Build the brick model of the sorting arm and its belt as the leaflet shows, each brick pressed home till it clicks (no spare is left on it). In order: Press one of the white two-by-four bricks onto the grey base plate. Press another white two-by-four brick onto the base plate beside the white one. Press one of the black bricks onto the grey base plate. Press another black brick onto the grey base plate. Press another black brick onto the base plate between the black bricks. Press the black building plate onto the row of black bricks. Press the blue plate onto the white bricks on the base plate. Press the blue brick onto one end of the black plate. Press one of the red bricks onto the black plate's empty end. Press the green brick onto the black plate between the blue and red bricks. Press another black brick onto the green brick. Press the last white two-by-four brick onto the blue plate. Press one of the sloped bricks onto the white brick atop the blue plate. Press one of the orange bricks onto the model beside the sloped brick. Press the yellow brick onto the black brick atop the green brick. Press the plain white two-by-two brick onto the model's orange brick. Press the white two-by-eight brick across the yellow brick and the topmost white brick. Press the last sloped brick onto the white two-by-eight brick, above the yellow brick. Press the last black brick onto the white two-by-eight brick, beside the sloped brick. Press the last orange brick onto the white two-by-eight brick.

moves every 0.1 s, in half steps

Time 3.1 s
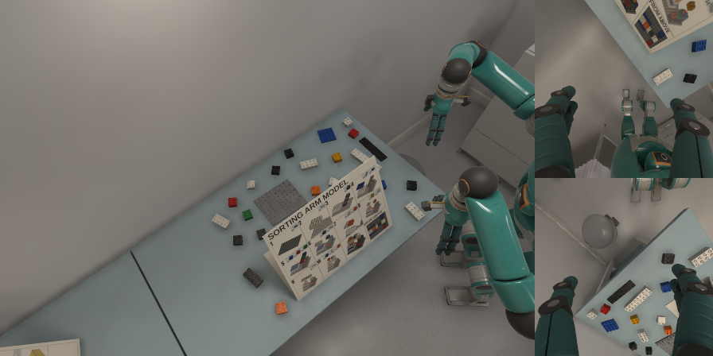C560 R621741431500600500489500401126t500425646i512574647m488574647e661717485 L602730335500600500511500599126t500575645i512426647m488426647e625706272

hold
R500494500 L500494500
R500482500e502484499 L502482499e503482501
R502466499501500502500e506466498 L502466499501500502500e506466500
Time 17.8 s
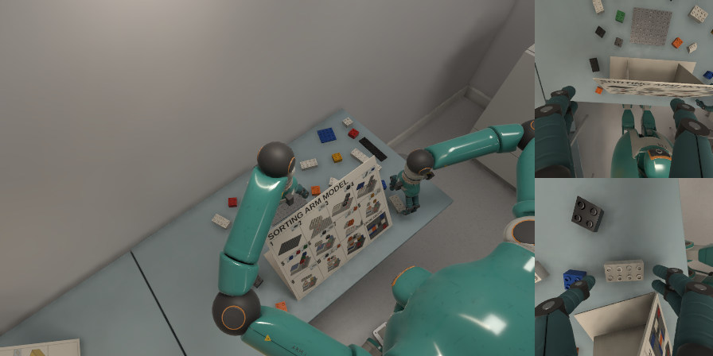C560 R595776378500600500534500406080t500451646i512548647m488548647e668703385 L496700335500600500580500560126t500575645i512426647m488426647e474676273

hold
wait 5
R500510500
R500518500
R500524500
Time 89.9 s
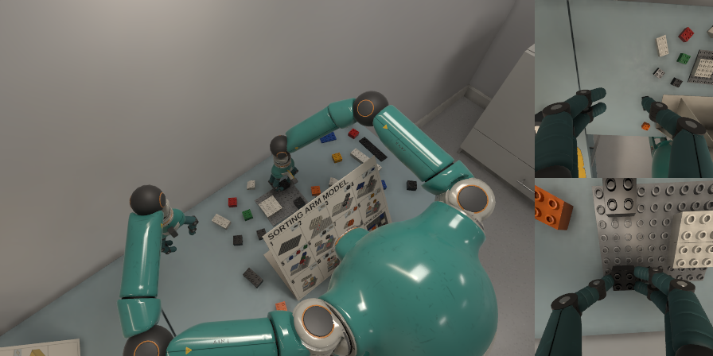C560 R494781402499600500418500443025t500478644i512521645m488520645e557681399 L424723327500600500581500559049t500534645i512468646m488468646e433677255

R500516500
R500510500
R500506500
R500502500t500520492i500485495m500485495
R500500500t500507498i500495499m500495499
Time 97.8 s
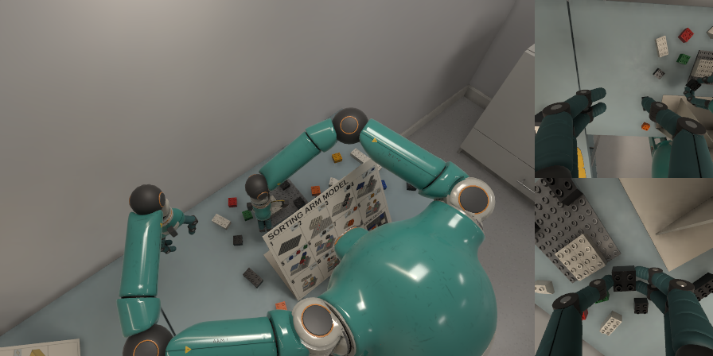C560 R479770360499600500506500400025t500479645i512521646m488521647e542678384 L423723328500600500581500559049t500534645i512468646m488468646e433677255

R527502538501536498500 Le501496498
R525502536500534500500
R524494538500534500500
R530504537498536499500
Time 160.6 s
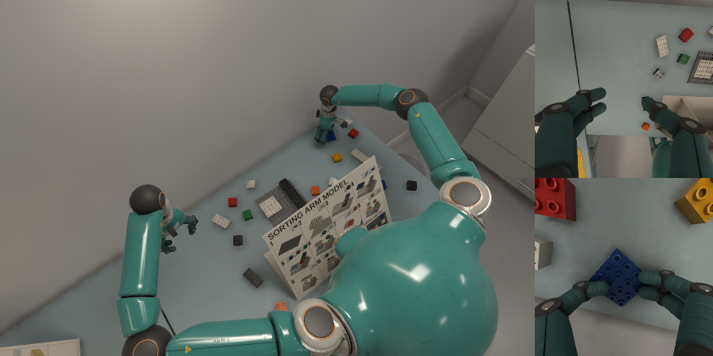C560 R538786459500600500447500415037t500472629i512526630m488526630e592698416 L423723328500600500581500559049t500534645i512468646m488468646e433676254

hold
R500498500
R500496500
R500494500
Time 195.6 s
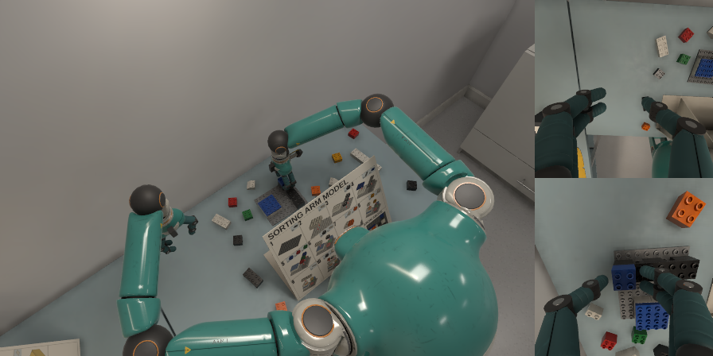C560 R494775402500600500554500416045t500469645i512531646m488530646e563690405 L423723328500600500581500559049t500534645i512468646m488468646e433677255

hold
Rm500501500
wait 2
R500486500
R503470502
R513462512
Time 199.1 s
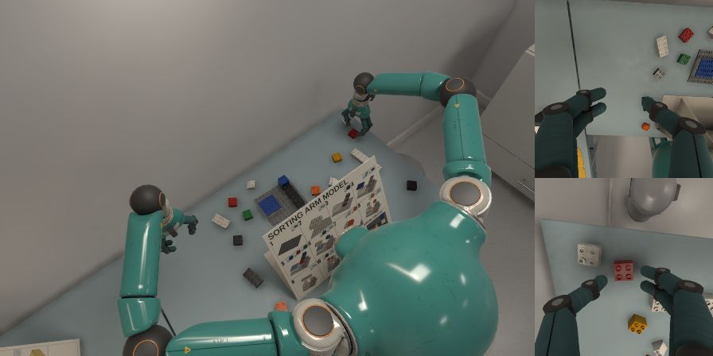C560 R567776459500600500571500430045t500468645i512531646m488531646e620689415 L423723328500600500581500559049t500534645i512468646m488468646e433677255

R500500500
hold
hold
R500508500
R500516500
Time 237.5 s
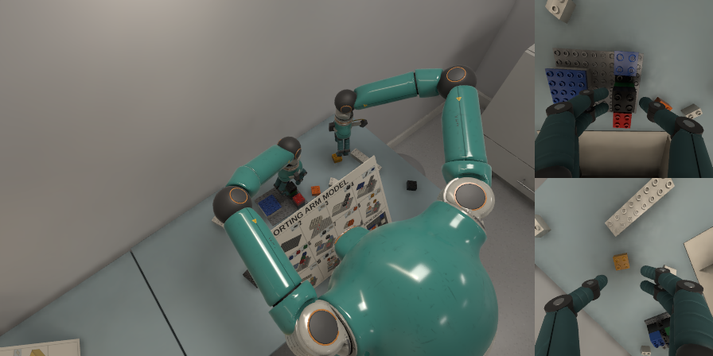C560 R547763429500600500512500401045t500468646i512531647m488531646e615677414 L501770392500600500583500556044t500531645i512470646m488470646e467683332

hold
hold
hold
L498488499
L497474498
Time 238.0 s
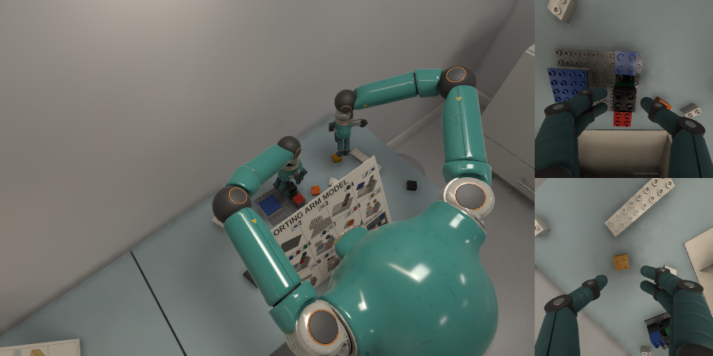C560 R547763429500600500512500401045t500468646i512531647m488531646e615677414 L501768392500600500583500556046t500532645i512469646m488469646e467682332

L486464495500498500500
L474466488498494499500
L453480480498490499500e470478473
L433496473500488500500
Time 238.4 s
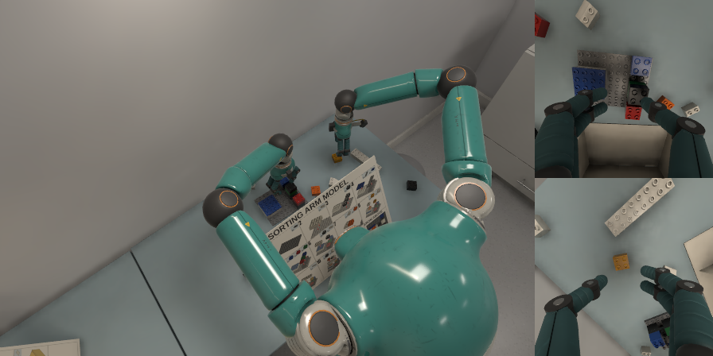C560 R547764429500600500512500401045t500468646i512531647m488531646e615677414 L493763389500600500580500560046t500532645i512469646m488469646e463678328

L423502470500486500500
L421502469500484500500
L421502469500484500500
L421502469500484500500
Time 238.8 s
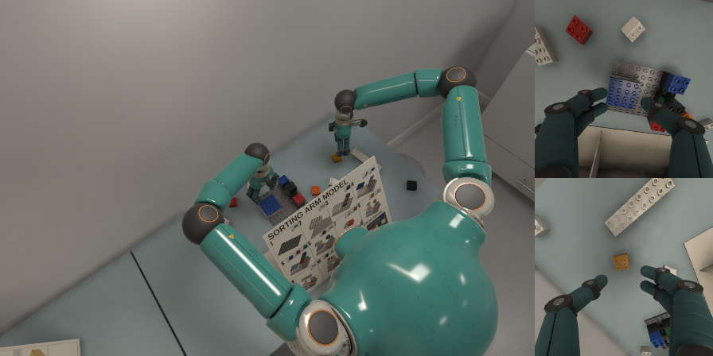C560 R547763429500600500512500401045t500468646i512531647m488531646e615677414 L476763382500600501572500569046t500532645i512469646m488469646e453676318

L420502470500484500500
L420504470497486500500
L421506469497486500500e473500462
L421506469500484500500
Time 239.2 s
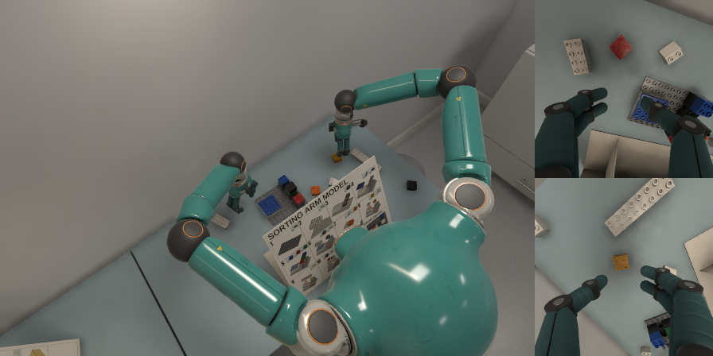C560 R547763429500600500512500401045t500468646i512531647m488531646e615678414 L461764376500600500565500576046t500532645i512469646m488469646e445677309

L422504471502484501500
L422504471500484500500
L427506471500486500500
L434510471500486500500
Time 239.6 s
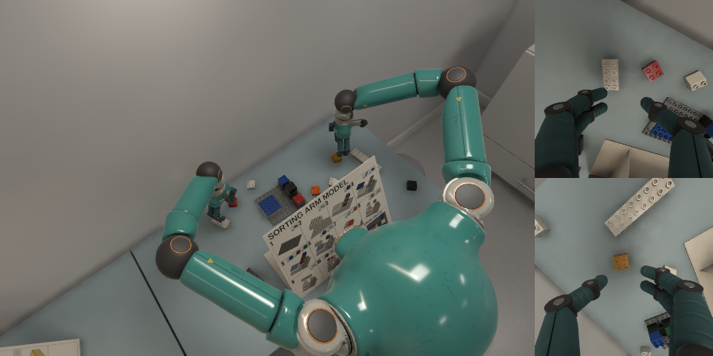C560 R547763429500600500512500401045t500468646i512531647m488531646e615678414 L442765369500600500555500584046t500532645i512469646m488469646e440678300

L451522478499490502500
L466536485499494502500
L482540494
L496536499e501514508
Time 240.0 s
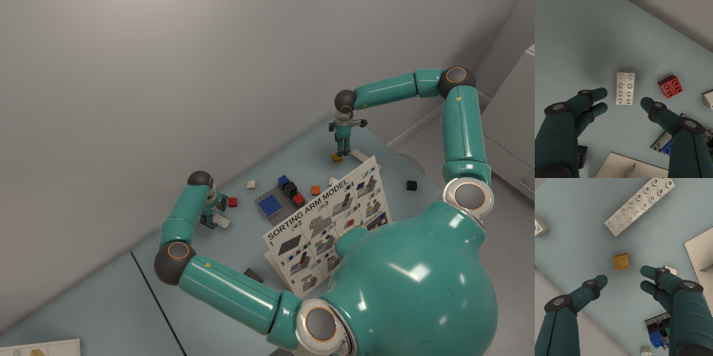C560 R547763429500600500512500401045t500468646i512531647m488531646e615678414 L436772366500600500551500586046t500532645i512469646m488469646e438682298

L502526501
L502518501
L500510500
L500506500
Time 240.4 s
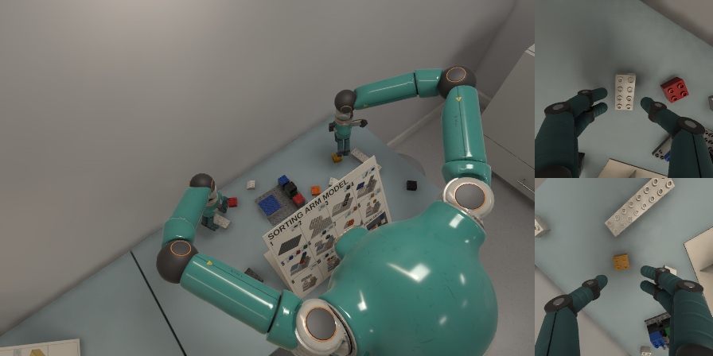C560 R547763429500600500512500401045t500468646i512531647m488531646e615678414 L436775366500600500551500586046t500532645i512469646m488469646e438684299

hold
L500500500
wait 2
L499508502
L500516503
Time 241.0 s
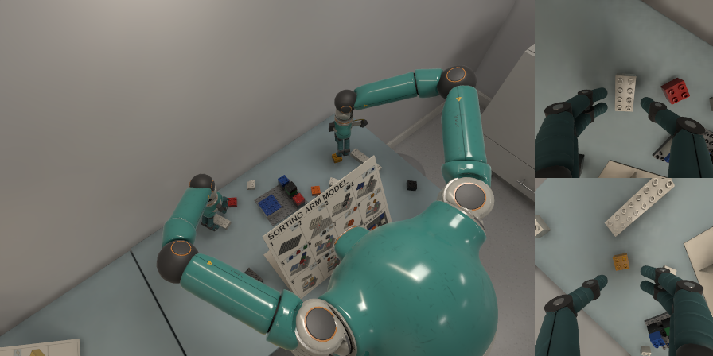C560 R547763429500600500512500401045t500468646i512531647m488531646e615678414 L436777366500600500551500586046t500532645i512469646m488469646e438684299

L502520501
L502520501
L500518500
L500516500
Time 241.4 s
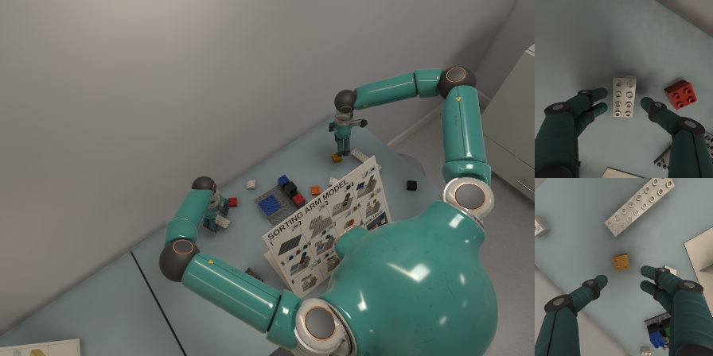C560 R547763429500600500512500401045t500468646i512531647m488531646e615678414 L436781366500600500551500586046t500532645i512469646m488469646e438687301

L500512500
L500508500
L500504500
hold
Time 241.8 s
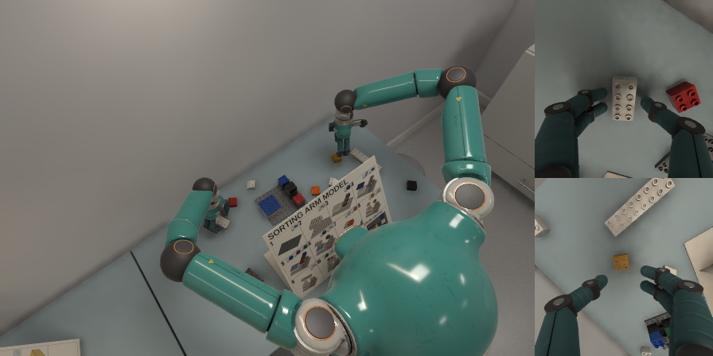C560 R547763429500600500512500401045t500468646i512531647m488531646e615678414 L436782366500600500551500586046t500532645i512469646m488469646e439688301

Lt500497500i500504500m500504500
Lt500496500i500505500
Lm500505500
Lt500496500i500505500m500504500
Lt500496500i500504500m500504500
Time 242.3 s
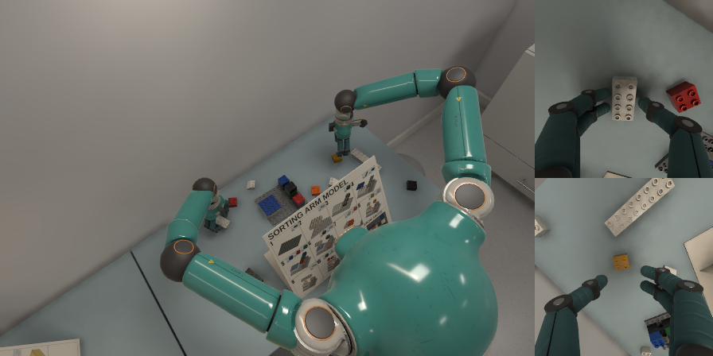C560 R547763429500600500512500401045t500468646i512531647m488531646e615678414 L436782366500600500551500586037t500528645i512474646m488474646e439688301

Li500504500m500504500
Lt500496500i500504500m500504500
Li500504500m500504500
Lt500501500i500504500m500504500
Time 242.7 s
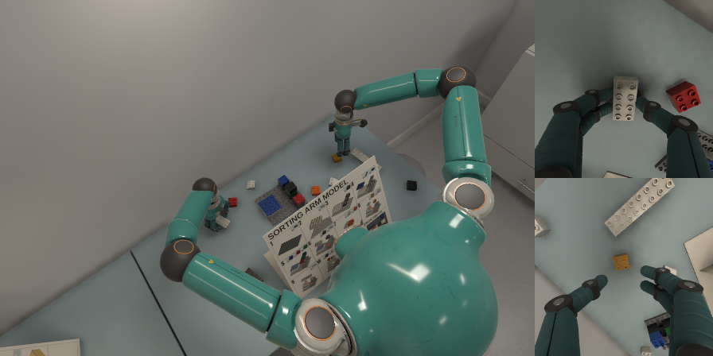C560 R547763429500600500512500401045t500468646i512531647m488531646e615678414 L436782366500600500551500586029t500525645i512478647m488478647e439688301

Lt500496499i500503499m500503499
Lt500485495i500510496m500510496
Lt500474490i500517494m500517494
Lt500473489i500519493m500519493
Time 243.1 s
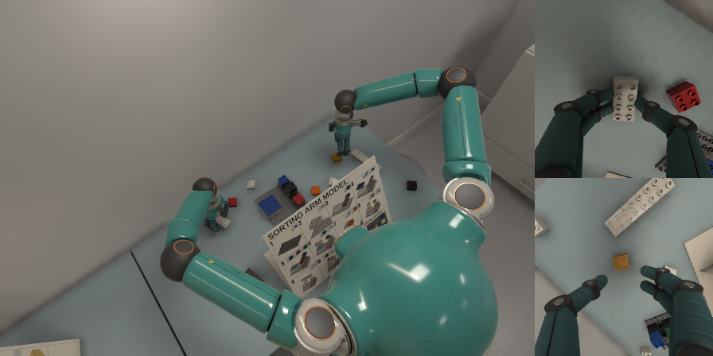C560 R547763429500600500512500401045t500468646i512531647m488531646e615678414 L436782366500600500551500586026t500523645i512480646m488479646e438688301

L500498500t500474489i500520493m500520493
L500486500i500521492
L500472500
L500454500500498500500
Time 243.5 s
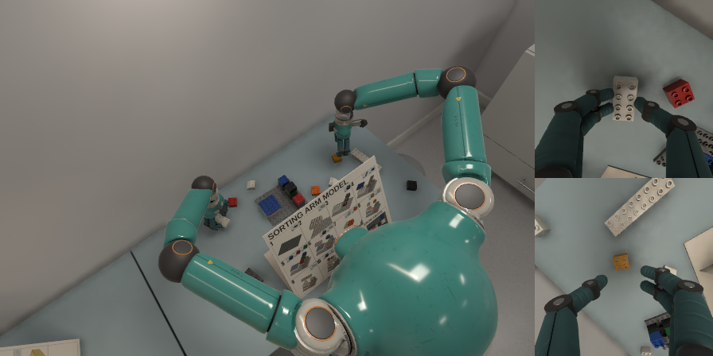C560 R547763429500600500512500401045t500468646i512531647m488531646e615678414 L436778366500600500551500586026t500522645i512480646m488479646e438686300

L504446501500496500500
L521452506500484500500
L539466512498472499500e512470511
L549482514498466499500
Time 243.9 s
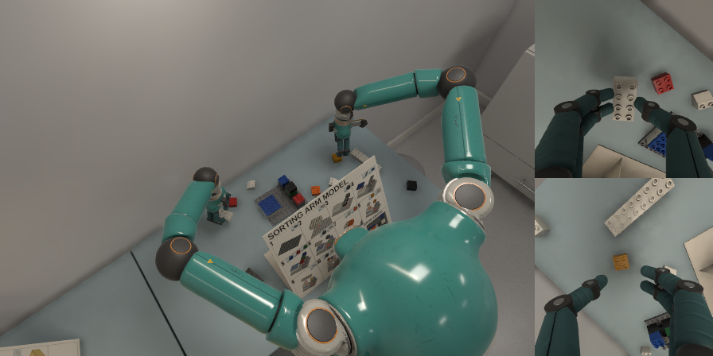C560 R547764429500600500512500401045t500468646i512531647m488531646e615678414 L442769368500600500538500592026t500522645i512480646m488479646e439680300

L552494517500464500500
L552500514500462500500
L550500513500462500500
L553500512500464500500
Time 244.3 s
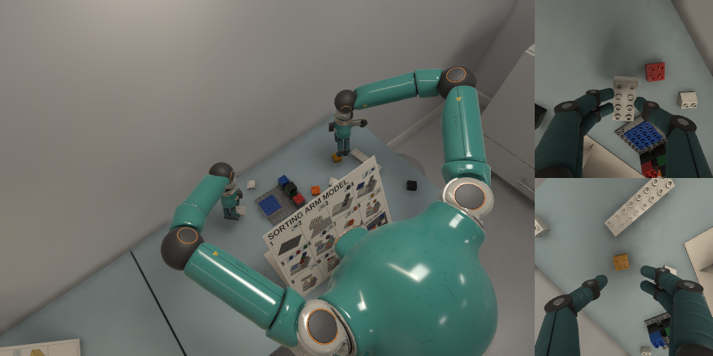C560 R547763429500600500512500401045t500468646i512531647m488531646e615678414 L452769371500600500514500599026t500522645i512480646m488479646e442677304

L551496516500464500500
L550498513500464500500
L550500513500462500500
L550500513501462498500
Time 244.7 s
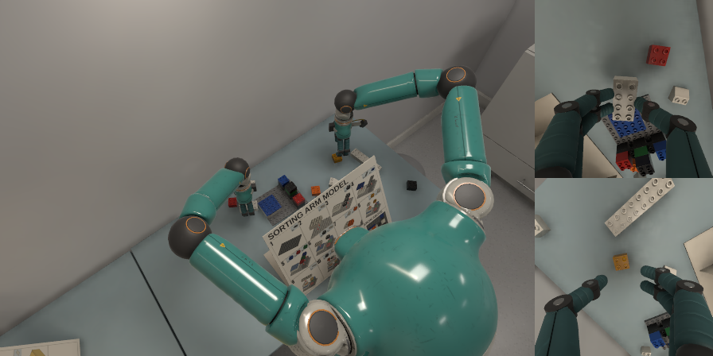C560 R547763429500600500512500401045t500468646i512531647m488531646e615678414 L464768374500600500483500599026t500522645i512480646m488479646e446675310

L550502513501464498500
L549502514500464500500e528488529
L546502515500466500500
L544500515500470500500
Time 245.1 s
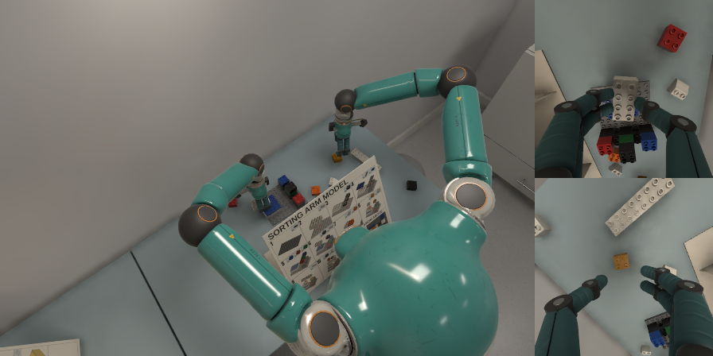C560 R547763429500600500512500401045t500468646i512531647m488531646e615677413 L474768377500600500461499592025t500522645i512480646m488480646e452673315

L538506509498474499500
L530506510500478500500
L521512508500484500500
L511516506500492500500
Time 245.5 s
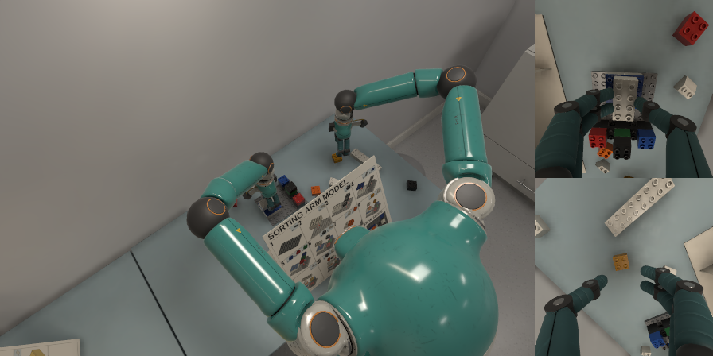C560 R547763429500600500512500401045t500468646i512531647m488531646e614677414 L481771379500600500445500584025t500522645i512480646m488480646e456673320

L503516502
L501512498
hold
L501502498
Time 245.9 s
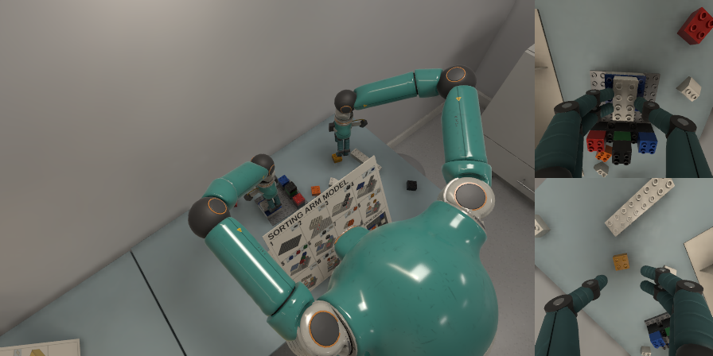C560 R547763429500600500512500401045t500468646i512531647m488531646e615677414 L481773379500600500445500584025t500522645i512480646m488480646e456675321

hold
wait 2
L500502500500498500500
L500502500500496500500
L500504500
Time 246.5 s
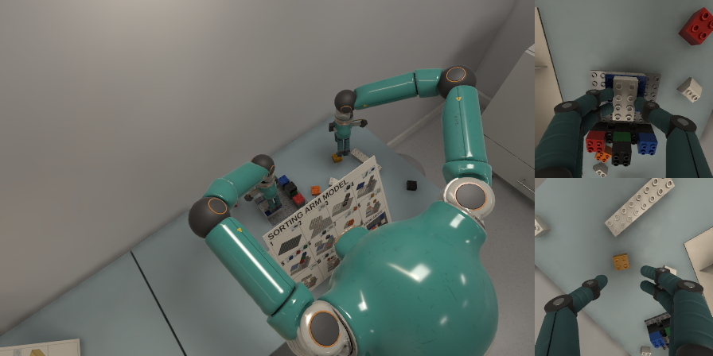C560 R547763429500600500512500401045t500468646i512531647m488531646e615677414 L481773379500600500444500583025t500522645i512480646m488480646e456675321

hold
L500502500
L500502500
L500504500
hold
L500506500
hold
hold
L498508499
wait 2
L500510500
L500512500
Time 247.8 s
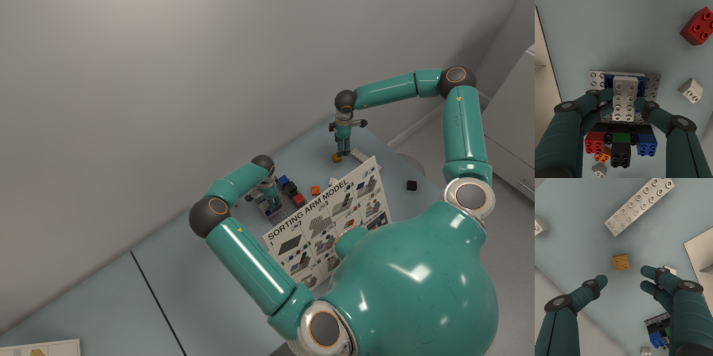C560 R547763429500600500512500401045t500468646i512531647m488531646e614677414 L481774379500600500444500583025t500522644i512480646m488479646e456675321

L498516499
L498518499
L498522499
L498526499
L498526499
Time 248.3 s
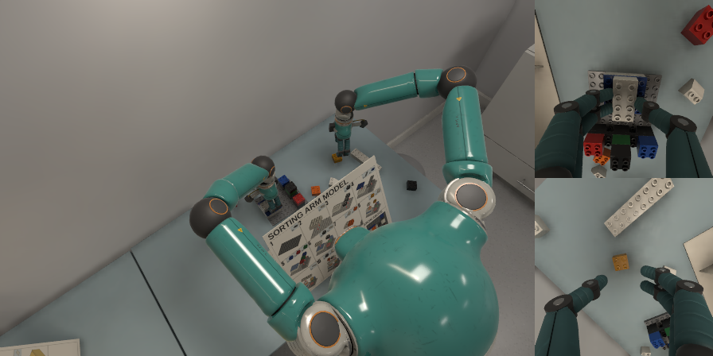C560 R547763429500600500512500401045t500468646i512531647m488531646e614677414 L481775379500600500444500583025t500522644i512480646m488479646e456676321

L498526499
L498530499
L498532499
L500532497
L500532497
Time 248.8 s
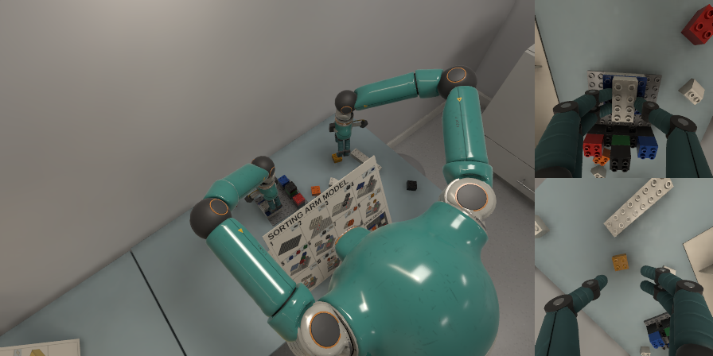C560 R547764429500600500512500401045t500468646i512531647m488531646e614677414 L481775379500600500444500583025t500521644i512479645m488479646e456676321

hold
hold
L500522497
L500514497
L498506499
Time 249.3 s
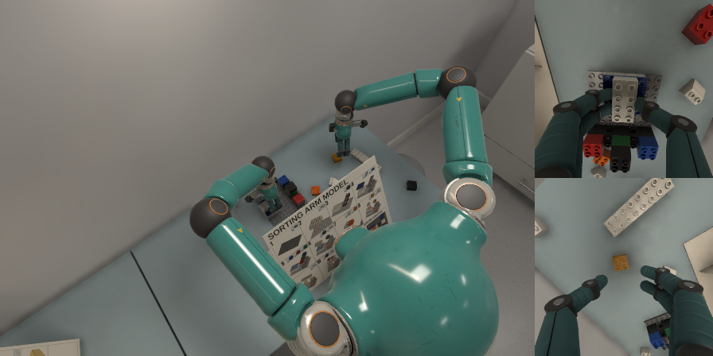C560 R547764429500600500512500401045t500468646i512531647m488531646e614677414 L481775379500600500444500583025t500521644i512479645m488479646e456676321

L498500499t500481493i500516495m500516495
Lt500493498i500506499m500506499
Lt500501500i500499500m500499500
L498502499t500502500i500498500m500498500
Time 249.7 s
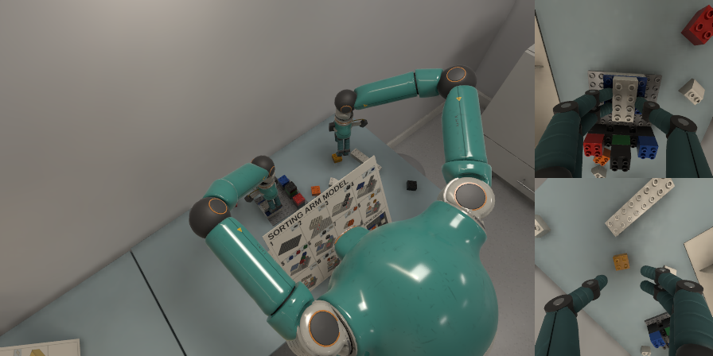C560 R547763429500600500512500401045t500468646i512531647m488531646e615677414 L481775379500600500444500583027t500522645i512479646m488478646e456676321

Lt500503500i500497500m500497500
Lt500503500i500496500m500496500
Lt500507500i500493500m500493500
hold
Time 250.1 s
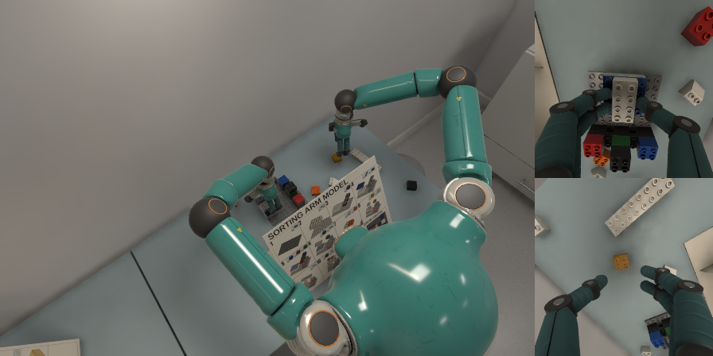C560 R547763429500600500512500401045t500468646i512531647m488531646e615677414 L481775379500600500444500583034t500526645i512475646m488475646e456676321

hold
Lt500502501i500498500m500498500
hold
Li500499500m500499500
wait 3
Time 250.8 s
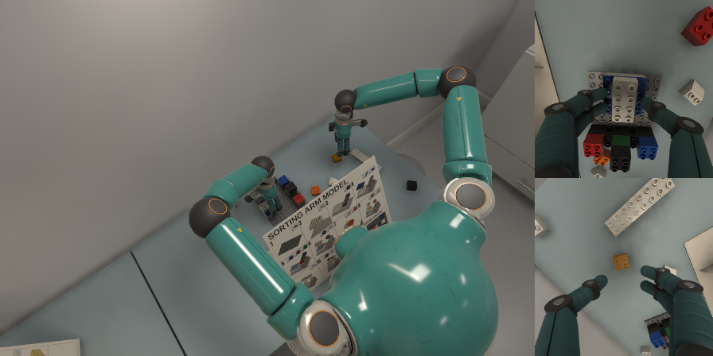C560 R547763429500600500512500401045t500468646i512531647m488531646e615677414 L481775379500600500444500583046t500532646i512469646m488469646e456676321

L500486500t500499500
L500470500i500501500m500501500
L500454503500502500500
L497448508500506500500
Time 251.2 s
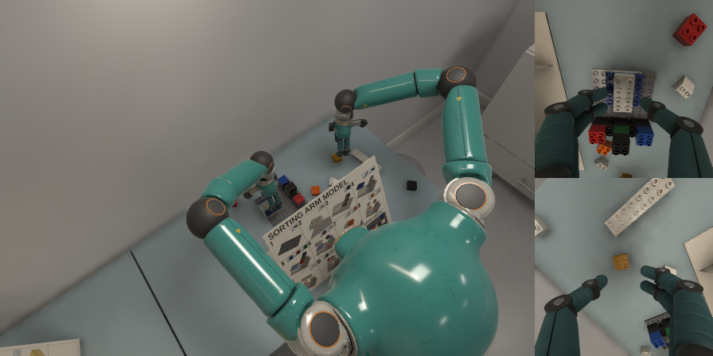C560 R547763429500600500512500401045t500468646i512531647m488531646e615677414 L481767379500600500445500583044t500531646i512470646m488470646e456673320

L482458524500518500500
L467478540500530500500
L462496547498536499500
L462502551500536500500
